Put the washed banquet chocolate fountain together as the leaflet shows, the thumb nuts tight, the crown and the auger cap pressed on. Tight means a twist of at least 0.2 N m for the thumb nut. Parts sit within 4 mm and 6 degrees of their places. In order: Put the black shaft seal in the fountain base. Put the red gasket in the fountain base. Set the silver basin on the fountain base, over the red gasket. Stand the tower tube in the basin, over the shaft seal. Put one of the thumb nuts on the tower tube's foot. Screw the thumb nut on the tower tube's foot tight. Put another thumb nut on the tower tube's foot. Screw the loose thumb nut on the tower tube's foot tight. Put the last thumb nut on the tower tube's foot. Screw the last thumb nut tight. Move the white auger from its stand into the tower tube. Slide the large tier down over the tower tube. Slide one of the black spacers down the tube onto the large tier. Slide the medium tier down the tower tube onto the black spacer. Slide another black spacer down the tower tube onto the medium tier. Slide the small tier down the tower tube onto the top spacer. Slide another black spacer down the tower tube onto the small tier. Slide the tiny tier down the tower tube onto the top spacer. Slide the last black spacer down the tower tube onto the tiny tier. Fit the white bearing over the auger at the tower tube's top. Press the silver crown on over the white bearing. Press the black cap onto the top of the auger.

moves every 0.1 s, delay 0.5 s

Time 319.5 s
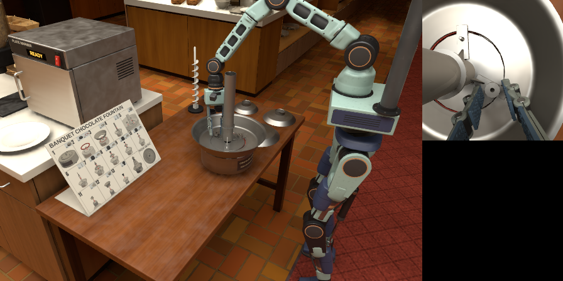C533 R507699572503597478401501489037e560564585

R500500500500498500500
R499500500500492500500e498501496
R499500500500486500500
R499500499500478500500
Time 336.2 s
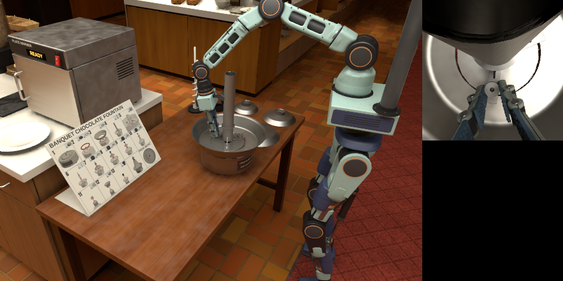C533 R505700572521598494474500403023e555574581

R500500501500517500500
R500500501500517500500
R500500501500517500500
R500500501500517500500
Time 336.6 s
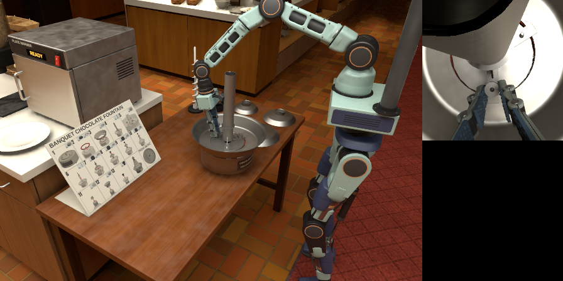C533 R505700572520598490454500411023e555573583

R500500501500518500500
R500500501500518500500
R500500501500517500500
R501500501500517500500
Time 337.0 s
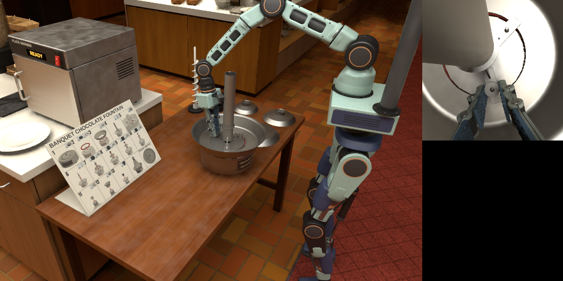C533 R505700572517597485433500426023e557571584

R501500501501517500500
R501500501501517500500
R501500501500517500500
R501500500500517499500
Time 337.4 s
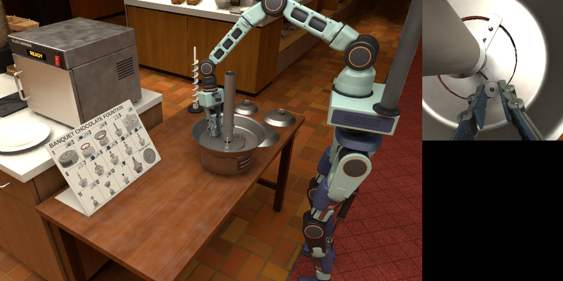C533 R506700572512597481416500446023e558569586

R500500500500514499500
R500500500500510500500e500496495
R500500500500506500500
hold
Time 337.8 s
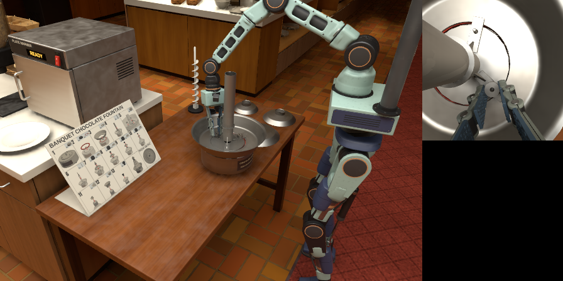C533 R506700572506598479405500470022e560566586

hold
R500500500500500500515
R500500500500500500508
hold
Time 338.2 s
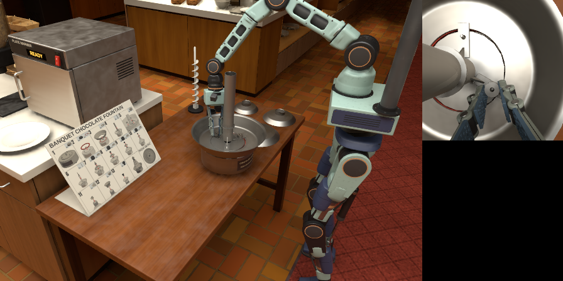C533 R507700572503597478401500488022e560564585

hold
R500500500500498500500
R500500500500492500500
R499500500500485500500
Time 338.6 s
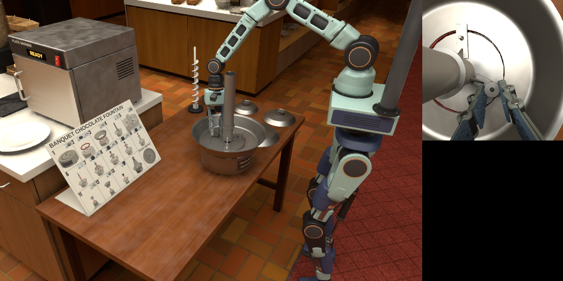C533 R507700572502597478401500489029e560564585

R499500500500478500500
R499500499500472500500
R499500499501469500500
R498500499501469500500
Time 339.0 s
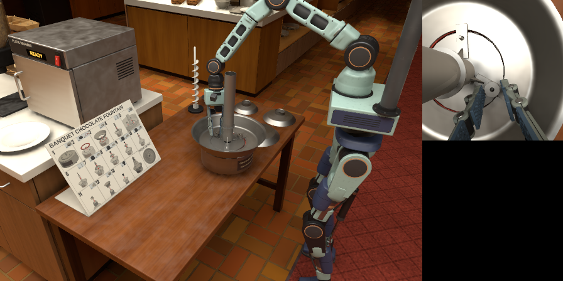C533 R507700572503597478401500487031e560565585

R499500499500470500500
R499500499500469500500
R499500498500469500500
R499501498500470500500
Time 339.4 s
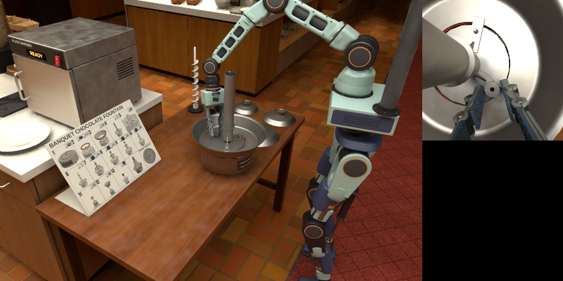C533 R506700572510598480412500452031e558569585

R499500499500475500500
R500500500500482500500
R500500499500490500500
hold
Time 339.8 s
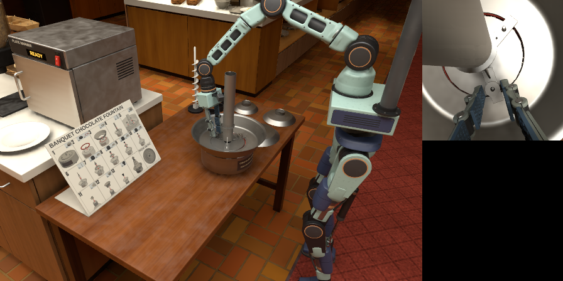C533 R505699572518598488443500418031e556572583

hold
hold
R500500500500501500485
hold
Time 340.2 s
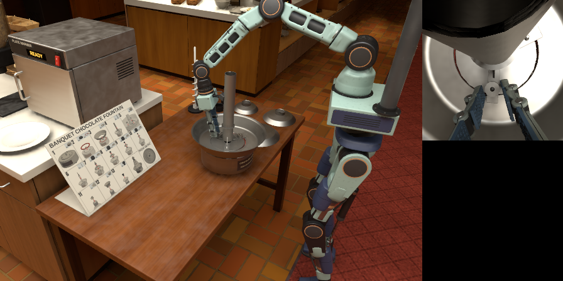C533 R505700572521598494474500403031e555574582

hold
R500500500
hold
hold
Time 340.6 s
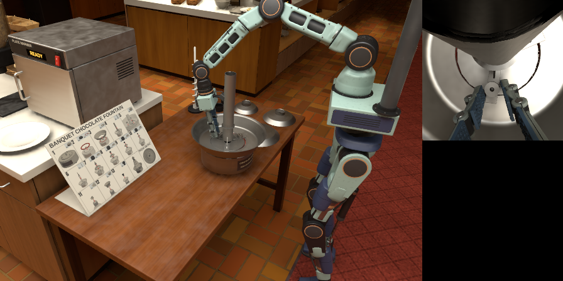C533 R504700571521598494475500403028e555574582

R500500500500504500500
R500500500500508500500
R500500501500513500500
R500500501500516500500
R500500501500517500500
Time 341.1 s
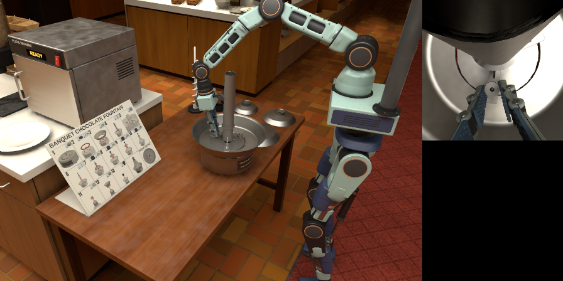C533 R504700572521598494474500403024e555574582

R500500501500517500500
R500500501500517500500
R500500501500517500500
R501500501500518500500
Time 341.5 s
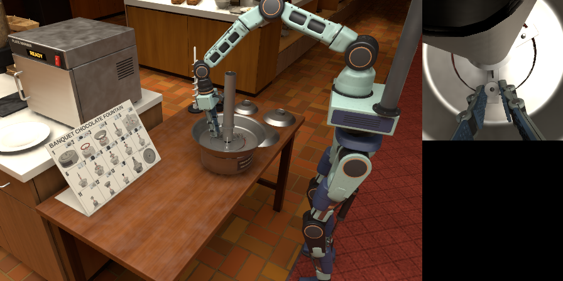C533 R505700572520598491458500409024e555573583

R501500501500518500500
R501500501500517500500
R501500501500517500500e502494498
R501500501500517500500
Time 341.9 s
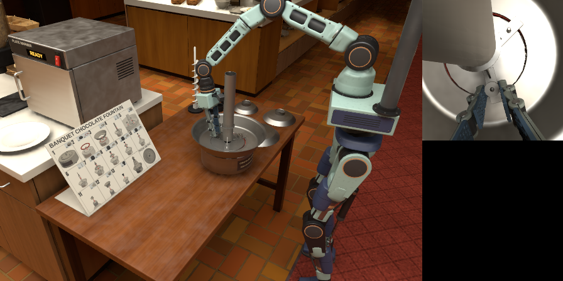C533 R505700572517598486436500423024e557572584

R501500501501517500500
R501500500501517499500
R501500500500517499500
R501500500500517499500
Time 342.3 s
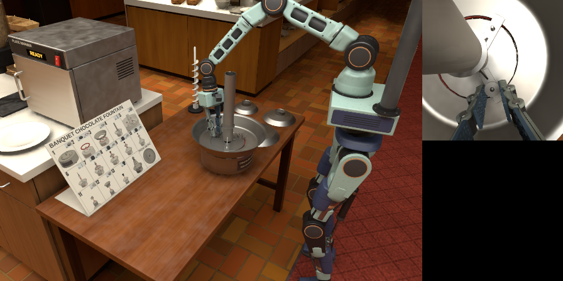C533 R506700572512597481418500443024e558569585

R501500500500517500500
R501500500500514500500
R501500500500510499500
hold
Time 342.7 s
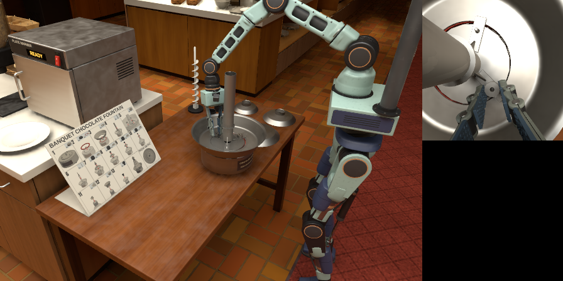C533 R506700572507598479406500467024e559567585

R500500500500501500500
hold
hold
R500500500500500500515
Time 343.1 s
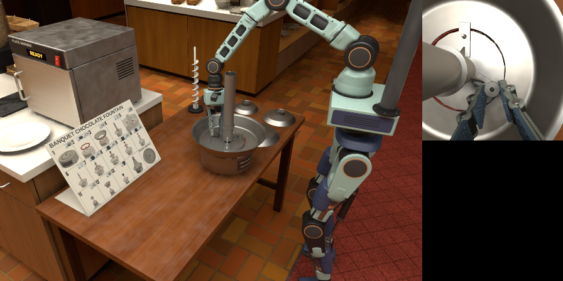C533 R507700572503598478401500488024e560565585

R500500500500500500507
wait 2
R500500500500499500500
R499500500500493500500
R499500500500485500500
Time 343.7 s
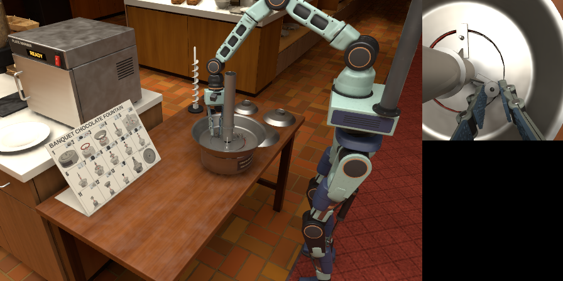C533 R507700572503598478401500489026e560565585

R499500500500477500500
R499500499500472500500
R499500499500470500500
R498500499500469500500
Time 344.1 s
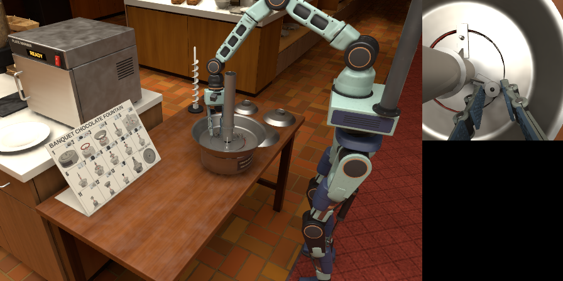C533 R507700572503598478401500487031e560565585

R499500499500469500500
R499500499500469500500
R499500499501470500500
R499500498500471500500
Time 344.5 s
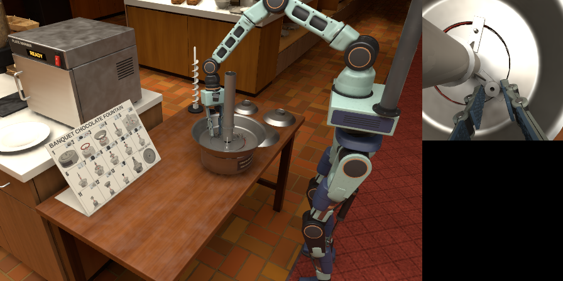C533 R506700572511597480412500453031e558569585

R499500498500475500500
R500501499500481500500
R500501500500490500500
hold
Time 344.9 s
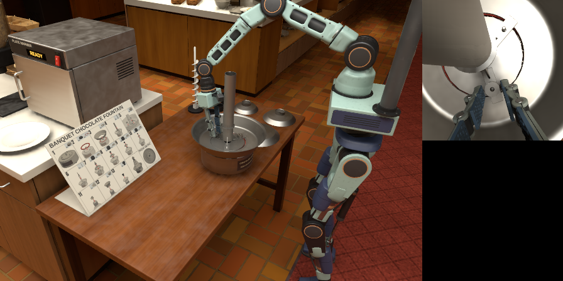C533 R505700572518597487443500418031e556573584

hold
hold
R500500500500500500485
hold
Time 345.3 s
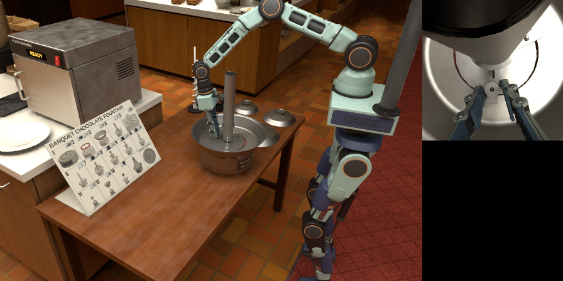C533 R505700571522597494474500403031e555574582

hold
hold
hold
hold
R500499500500500500504
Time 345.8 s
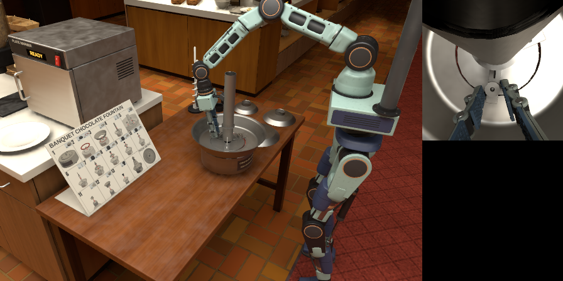C533 R505700572522597494475500403028e555574582

hold
R500499500500504500500
R500499501500508500500
R500499501500513500500e501496499
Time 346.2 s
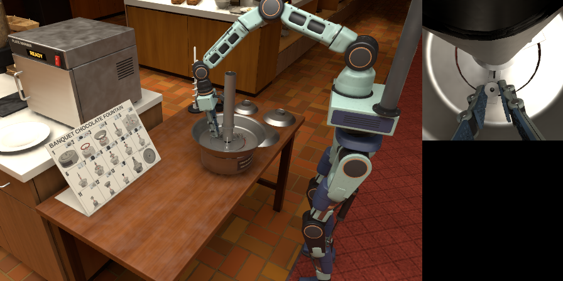C533 R505700572522597494475500403023e555574582

R500499501500516500500
R500499501500517500500
R500499501500517500500
R500499501501517500500
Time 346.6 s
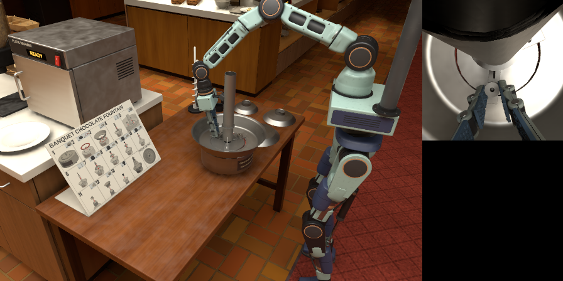C533 R505700572521597494471500404023e555574582

R500499501501518500500
R501499501500518500500
R501499501500517500500
R501499501500517500500
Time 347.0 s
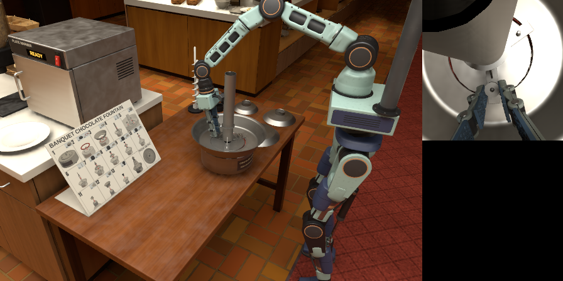C533 R505700572519597489449500414023e556573583

R501499501500517500500
R501499501500517500500
R501499501500517500500
R501499501500517499500
